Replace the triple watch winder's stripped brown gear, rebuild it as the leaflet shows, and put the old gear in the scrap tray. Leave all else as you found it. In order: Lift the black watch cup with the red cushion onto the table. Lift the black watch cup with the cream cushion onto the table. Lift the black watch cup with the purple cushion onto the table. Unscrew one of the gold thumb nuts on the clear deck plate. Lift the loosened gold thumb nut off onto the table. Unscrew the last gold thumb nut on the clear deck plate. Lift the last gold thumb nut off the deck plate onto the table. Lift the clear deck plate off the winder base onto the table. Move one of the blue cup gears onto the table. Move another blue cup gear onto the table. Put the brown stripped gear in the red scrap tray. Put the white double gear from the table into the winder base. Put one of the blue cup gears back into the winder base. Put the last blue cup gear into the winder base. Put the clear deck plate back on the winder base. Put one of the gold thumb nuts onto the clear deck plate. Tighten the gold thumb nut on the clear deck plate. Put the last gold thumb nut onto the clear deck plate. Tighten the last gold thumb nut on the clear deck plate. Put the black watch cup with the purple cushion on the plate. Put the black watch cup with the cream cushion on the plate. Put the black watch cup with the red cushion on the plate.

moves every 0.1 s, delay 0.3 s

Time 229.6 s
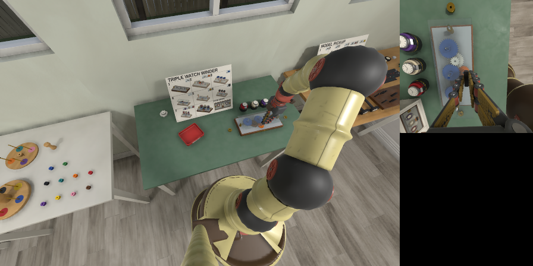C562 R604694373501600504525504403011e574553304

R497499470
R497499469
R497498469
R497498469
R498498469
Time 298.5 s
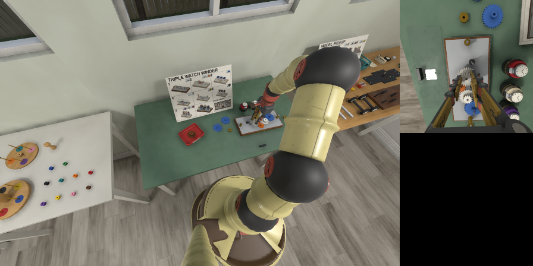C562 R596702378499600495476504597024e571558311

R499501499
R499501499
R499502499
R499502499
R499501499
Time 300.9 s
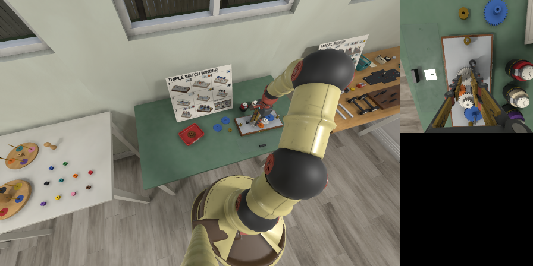C562 R596707378499600495475504597024e572561314

hold
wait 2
R499498500500500500514
R499497500500500500512
hold
hold
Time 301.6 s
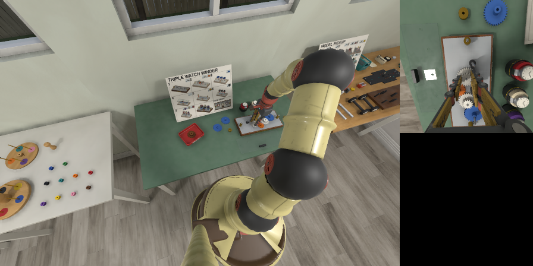C562 R596707378499600496475504597024e572560313

hold
hold
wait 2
R499495498
R499491498
R499483499
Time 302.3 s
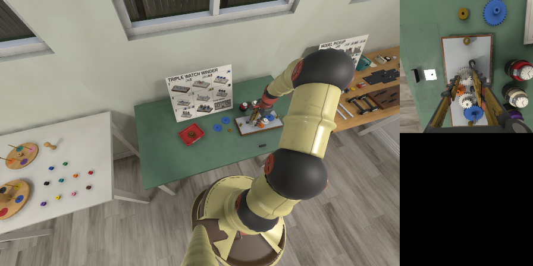C562 R596706378499600495475504597036e572560314

R498477499
R497469499
R494467498
R482474497
R468487496500500500500
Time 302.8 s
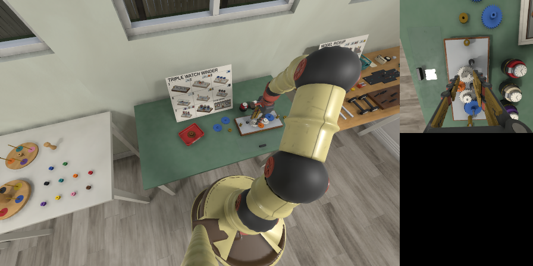C562 R595700378499600496475504597036e571557311

R458497496
R455500497
R454502496
R453504495
R452503495
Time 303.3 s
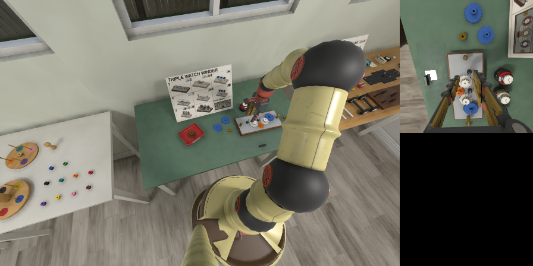C562 R583692377499600496476504597036e564551305

R453501494
R454499495
R455498496
R455498496
R455500495
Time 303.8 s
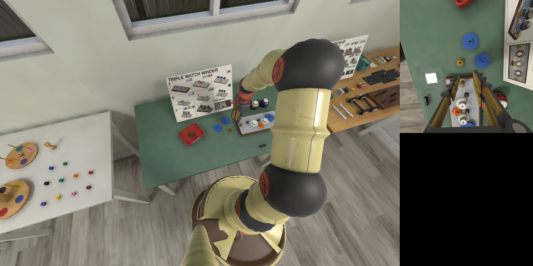C562 R559694375500600496476504597036e554550304

R461507495
R471514496
R485523497
R495528498
R501528499
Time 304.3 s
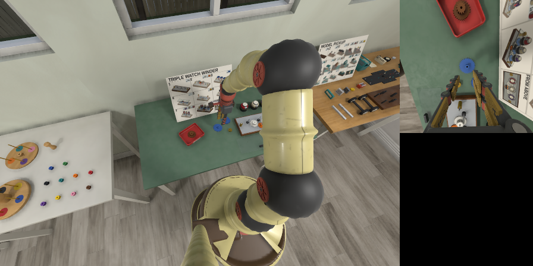C562 R538695374500600496476504597036e544550304

R502523500
R502517500
R502513499
R501509498
R501506498
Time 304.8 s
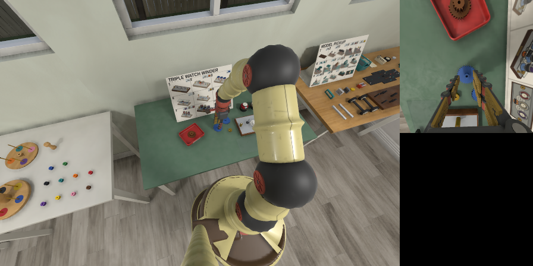C562 R535708373499600495475504597036e542557311

hold
hold
hold
hold
hold
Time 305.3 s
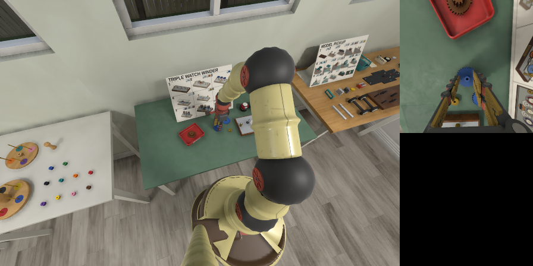C562 R535712373499600496475504597036e541560314

hold
R502499500
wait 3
R501499499500500500473
R501500499
hold
hold
R501499499
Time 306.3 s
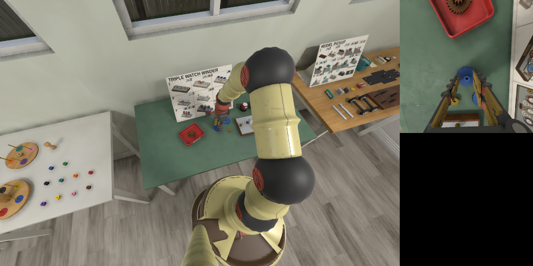C562 R536713373499600496476504597036e542560314

hold
hold
R501498499
hold
R501498499500500500495
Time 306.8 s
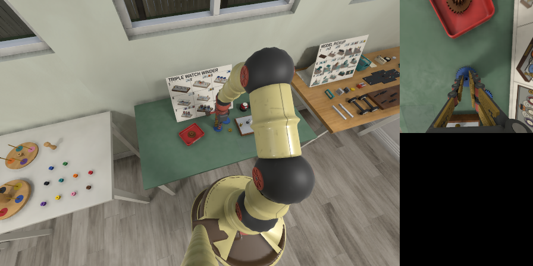C562 R536713373499600496476504597014e542560314

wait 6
R501495499
R502490499
R502482499
R501476499
R499467500
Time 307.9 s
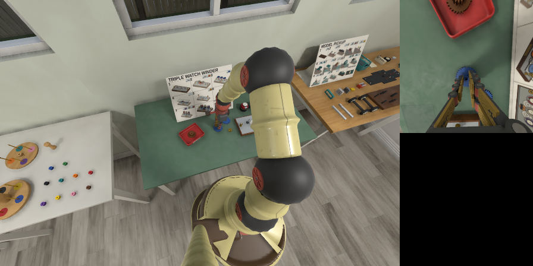C562 R536713373499600496476504597013e542560314

R499461500500500501500
R505458502
R514462501
R529474503
R542487504
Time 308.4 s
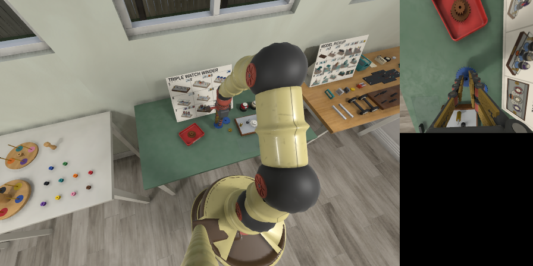C562 R536700373499600496475503597013e542553306

R550496506
R551497509
R549497509
R548496508
R548497508
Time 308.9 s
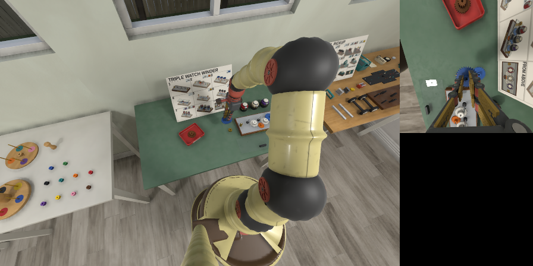C562 R550689375497600496475503597013e550548302

R549499508
R548500508
R547499506
R545498506
R544497506
